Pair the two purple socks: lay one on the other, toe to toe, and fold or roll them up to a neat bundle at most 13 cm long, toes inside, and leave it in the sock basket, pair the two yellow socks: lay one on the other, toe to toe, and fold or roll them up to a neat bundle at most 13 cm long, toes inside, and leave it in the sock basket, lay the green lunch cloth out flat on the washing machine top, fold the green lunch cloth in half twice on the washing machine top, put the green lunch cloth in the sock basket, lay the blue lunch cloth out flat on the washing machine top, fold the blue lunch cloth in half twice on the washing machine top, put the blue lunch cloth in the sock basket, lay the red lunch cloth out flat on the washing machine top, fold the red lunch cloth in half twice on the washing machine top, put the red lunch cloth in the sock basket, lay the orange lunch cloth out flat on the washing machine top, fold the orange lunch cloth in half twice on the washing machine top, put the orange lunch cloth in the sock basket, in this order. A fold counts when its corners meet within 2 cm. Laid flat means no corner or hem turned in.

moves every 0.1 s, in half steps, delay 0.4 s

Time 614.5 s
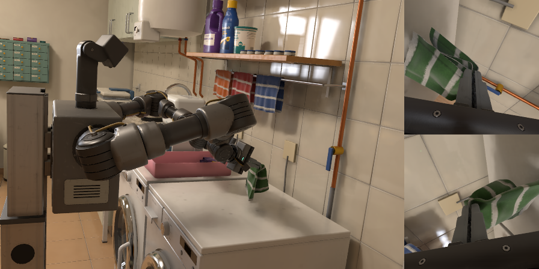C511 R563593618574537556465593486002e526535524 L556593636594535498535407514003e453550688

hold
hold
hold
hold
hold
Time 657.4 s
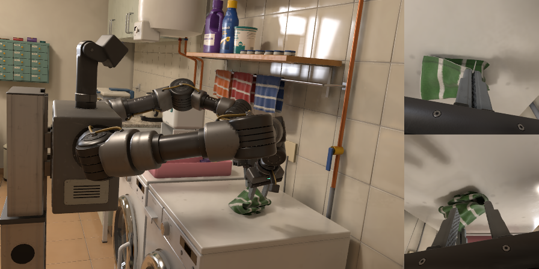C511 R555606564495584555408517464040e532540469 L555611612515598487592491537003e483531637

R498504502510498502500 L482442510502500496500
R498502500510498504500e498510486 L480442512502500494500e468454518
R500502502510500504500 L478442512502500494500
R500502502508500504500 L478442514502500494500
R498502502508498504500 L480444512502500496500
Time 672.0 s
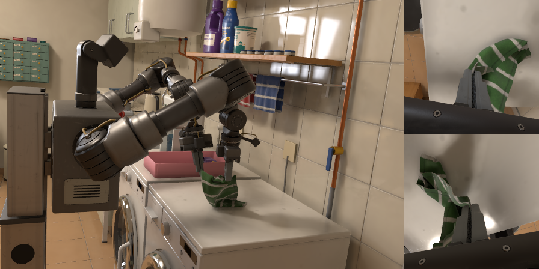C511 R531596577503599514509514401003e520512507 L507596598521597485592485536003e462513659

R506452502514534504500 L518450520508500496500e480468486
R510452502516534504500 L520450518506498496500e482472488
R510454502516532504500 L520452518506498496500
R510456500514532504500 L520454518506498496500
R508458502514530504500 L518458516506500496500
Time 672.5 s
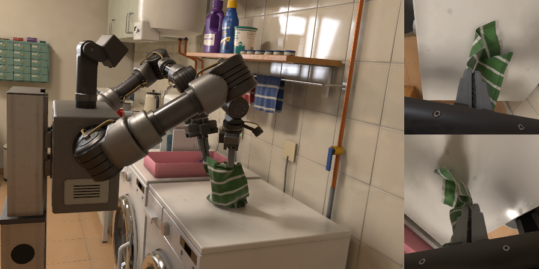C511 R533583577506597525478525406003e520509498 L512584603525597491591480536003e457505657

R508460502514528504500 L516460514506500494500
R508462502514528504500 L516462516
R508464502512526506500 L518462514504500496500
R510462502514526508500 L518462514504500496500
R512462502514528508500 L520460514506498494500
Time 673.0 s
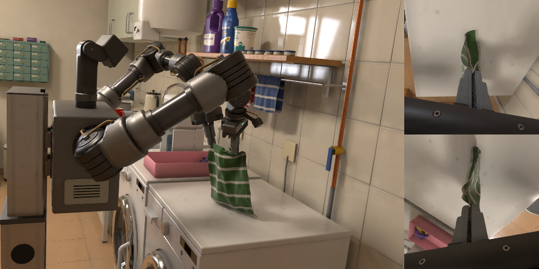C511 R535572578511593535453536419003e519507492 L517572607528596496590475536003e454499654

R512462502514528510500 L520460514504498494500
R510464502514528510500 L520460512504500494500
R510466502514526512500e494494486 L518462514504500494500
R510466504514524510500 L518464512504500494500
R510468502512522510500 L516466512504498494500
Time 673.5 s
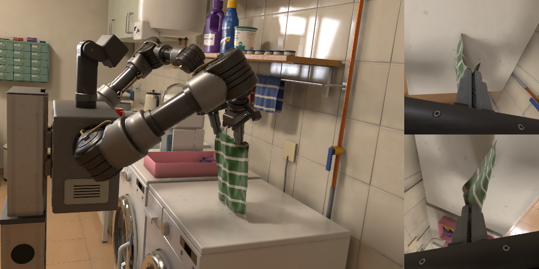C511 R538563578514589542433540437003e518506488 L522562610532595499589470535003e451495651

R510470502512520510500 L516468510504498494500e490484484
R508476502510518510500 L512474508e492486486
R506482502508514508500 L510480506502500496500e494490488
R504486502506510504500 L508486506
R504490502504508502500 L506490504502500498500
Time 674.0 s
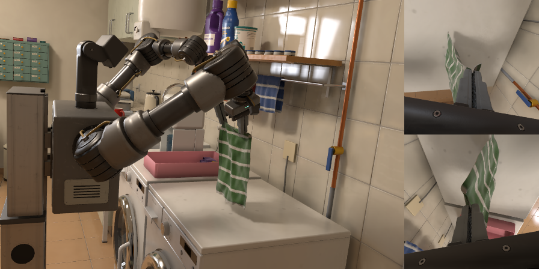C511 R540554579516586549419539457003e517505484 L526553614537593503587465535003e449492647

hold
L500498500
hold
hold
hold
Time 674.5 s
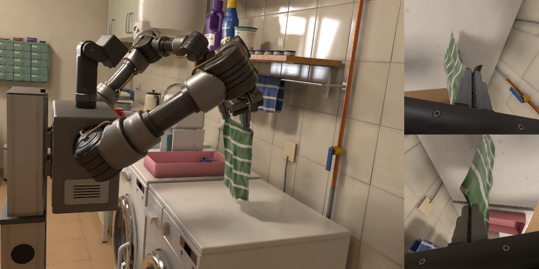C511 R542551579517584552414538467003e517506483 L528550615538592504586463534003e448490645

hold
hold
hold
hold
hold
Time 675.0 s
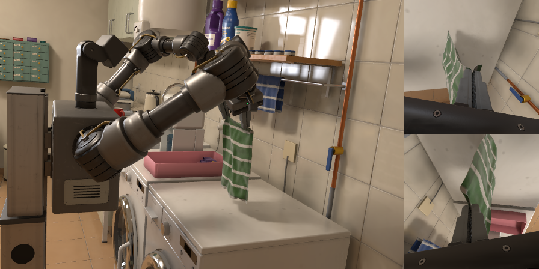C511 R542551579517584552414538466003e517506483 L528550615538592504586463534003e448490645

hold
hold
hold
hold
hold
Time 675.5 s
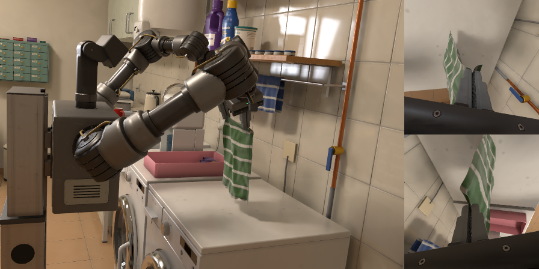C511 R542551579517584552414538466003e517506483 L528550615538592504586463534003e448490645

hold
hold
hold
hold
R504500502500500498500 L504502504500500498500
R512502504500500496500 L510504506502500496500
